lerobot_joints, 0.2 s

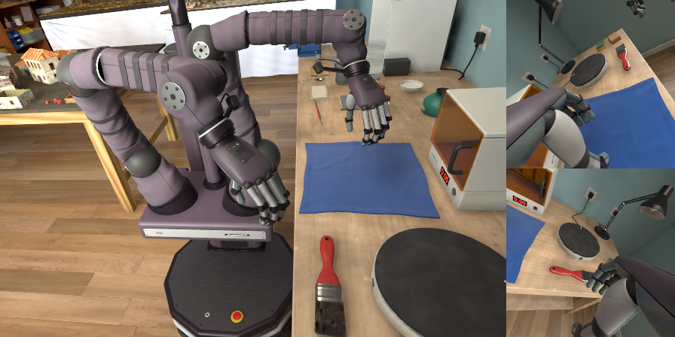R joints -37 25 31 91 -28 51 13, 411 232 1035, 0 0 -100, 47 88 0, 61, tips 15 4 140, 21 80 141, 4 80 141, -12 81 136, -28 84 121. L joints 85 -46 -3 118 31 73 -71, 100 464 1002, 0 0 -100, -92 -40 0, 61, tips 15 -4 140, 21 -80 141, 4 -80 141, -12 -81 136, -28 -84 121. Torso joints 330. Camera 864 321 1458, -79 -15 -59, -12 99 -10
{"right_j1.pos": -36.9, "right_j2.pos": 24.9, "right_j3.pos": 31.0, "right_j4.pos": 90.9, "right_j5.pos": -27.7, "right_j6.pos": 50.9, "right_j7.pos": 12.8, "right_grip.pos": 54, "right_thumb_x.pos": 15.2, "right_thumb_y.pos": 3.6, "right_thumb_z.pos": 140.0, "right_index_x.pos": 20.8, "right_index_y.pos": 79.9, "right_index_z.pos": 140.6, "right_middle_x.pos": 4.2, "right_middle_y.pos": 79.8, "right_middle_z.pos": 140.7, "right_ring_x.pos": -12.3, "right_ring_y.pos": 80.9, "right_ring_z.pos": 135.9, "right_little_x.pos": -27.7, "right_little_y.pos": 84.0, "right_little_z.pos": 121.0, "left_j1.pos": 84.9, "left_j2.pos": -45.6, "left_j3.pos": -3.5, "left_j4.pos": 117.6, "left_j5.pos": 31.4, "left_j6.pos": 73.3, "left_j7.pos": -70.9, "left_grip.pos": 54, "left_thumb_x.pos": 15.3, "left_thumb_y.pos": -3.9, "left_thumb_z.pos": 139.5, "left_index_x.pos": 20.8, "left_index_y.pos": -79.8, "left_index_z.pos": 140.5, "left_middle_x.pos": 4.3, "left_middle_y.pos": -80.1, "left_middle_z.pos": 140.5, "left_ring_x.pos": -12.3, "left_ring_y.pos": -80.7, "left_ring_z.pos": 135.9, "left_little_x.pos": -27.7, "left_little_y.pos": -83.9, "left_little_z.pos": 120.9, "t1.pos": 330.3}

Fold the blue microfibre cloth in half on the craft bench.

{"right_j1.pos": -36.4, "right_j2.pos": 26.4, "right_j3.pos": 35.2, "right_j4.pos": 91.5, "right_j5.pos": -24.5, "right_j6.pos": 49.7, "right_j7.pos": 6.1, "right_grip.pos": 46, "right_thumb_x.pos": 15.2, "right_thumb_y.pos": 6.6, "right_thumb_z.pos": 140.0, "right_index_x.pos": 20.8, "right_index_y.pos": 73.8, "right_index_z.pos": 140.6, "right_middle_x.pos": 4.2, "right_middle_y.pos": 73.8, "right_middle_z.pos": 140.7, "right_ring_x.pos": -12.3, "right_ring_y.pos": 74.9, "right_ring_z.pos": 135.9, "right_little_x.pos": -27.7, "right_little_y.pos": 79.0, "right_little_z.pos": 120.9, "left_j1.pos": 88.1, "left_j2.pos": -48.5, "left_j3.pos": -7.7, "left_j4.pos": 120.0, "left_j5.pos": 30.8, "left_j6.pos": 75.4, "left_j7.pos": -73.4, "left_grip.pos": 47, "left_thumb_x.pos": 15.3, "left_thumb_y.pos": -7.8, "left_thumb_z.pos": 139.5, "left_index_x.pos": 20.8, "left_index_y.pos": -73.8, "left_index_z.pos": 140.5, "left_middle_x.pos": 4.3, "left_middle_y.pos": -74.1, "left_middle_z.pos": 140.5, "left_ring_x.pos": -12.3, "left_ring_y.pos": -74.7, "left_ring_z.pos": 135.9, "left_little_x.pos": -27.7, "left_little_y.pos": -78.9, "left_little_z.pos": 120.9, "t1.pos": 329.6}
